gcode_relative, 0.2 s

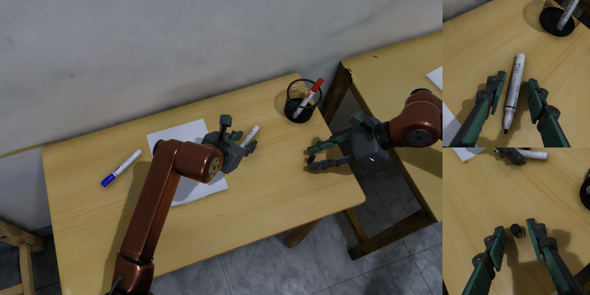R 645 -110 39, 27 60 -75, 91 -42 0, 36. L 760 51 26, 39 -58 -72, -83 -56 0, 36. Camera 352 255 935, 41 -14 -90, -33 -94 -1

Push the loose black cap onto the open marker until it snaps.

T1 G91 G1 X0.7 Y1.0 Z-0.6
T2 G91 G1 X-0.3 Y0.2 Z-0.7
